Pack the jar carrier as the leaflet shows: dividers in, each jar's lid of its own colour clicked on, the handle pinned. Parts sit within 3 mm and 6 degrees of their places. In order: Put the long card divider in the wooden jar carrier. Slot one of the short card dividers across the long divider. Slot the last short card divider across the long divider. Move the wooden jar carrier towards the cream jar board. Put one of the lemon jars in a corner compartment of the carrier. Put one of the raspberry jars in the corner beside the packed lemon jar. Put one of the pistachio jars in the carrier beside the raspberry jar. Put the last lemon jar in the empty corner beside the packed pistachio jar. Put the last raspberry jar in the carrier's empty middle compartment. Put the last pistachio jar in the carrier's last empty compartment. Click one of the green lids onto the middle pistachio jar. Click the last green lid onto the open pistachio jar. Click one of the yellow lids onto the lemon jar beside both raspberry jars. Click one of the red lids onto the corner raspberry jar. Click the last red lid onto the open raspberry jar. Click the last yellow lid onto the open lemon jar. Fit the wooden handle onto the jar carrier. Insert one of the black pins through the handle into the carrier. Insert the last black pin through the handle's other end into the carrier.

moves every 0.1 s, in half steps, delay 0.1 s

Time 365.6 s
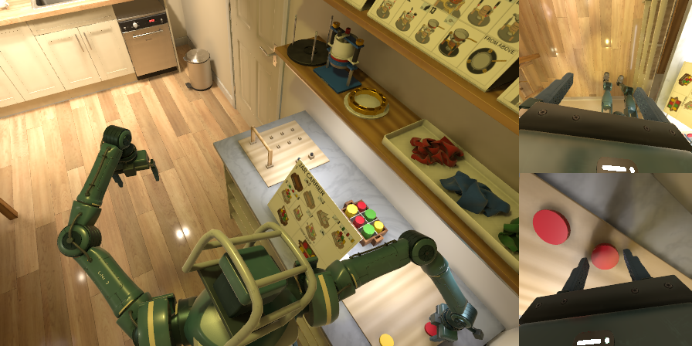C552 R663813312501600500468500405062e616710346 L398715413501600501598499520110e379693347

R500502500
hold
hold
R500500500499500502460
R500500500499500502460
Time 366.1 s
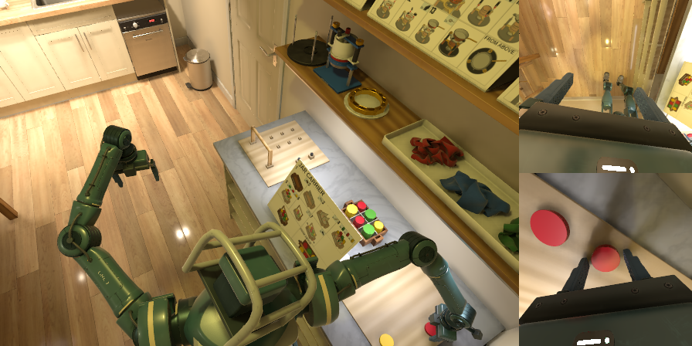C552 R663814312501600500468500405062e616710346 L398715413501600501598499520110e379693347

R500500500500500500460
R500500500500500500460
R500500500500500500490
R498490503500500500490
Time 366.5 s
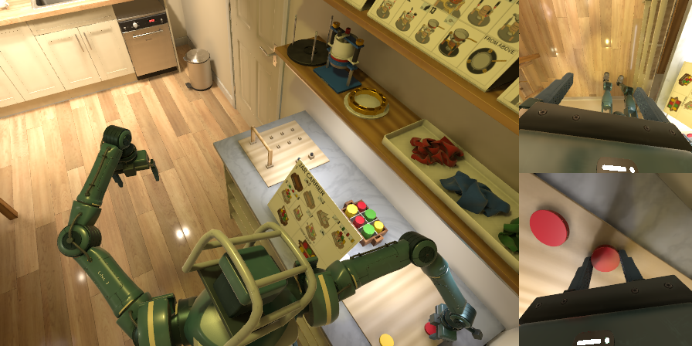C552 R663814312500600500468500405048e616710346 L398715413501600501598499520110e379693347

R496478511500500500490
R488458532
R483442553
R480434569
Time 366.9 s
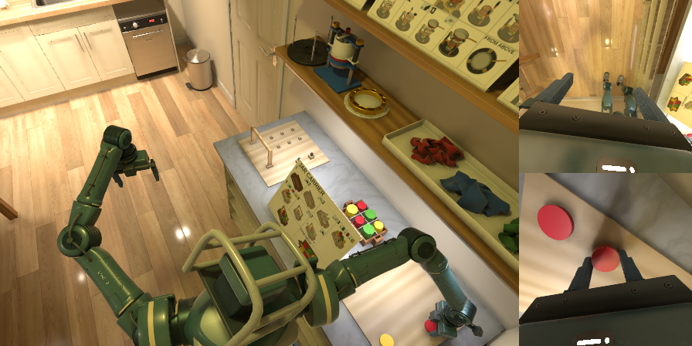C552 R661808316501600500468500405048e613703352 L398715413501600501598499520110e379693347

R478434580
R473448589
R468464597
R468482602
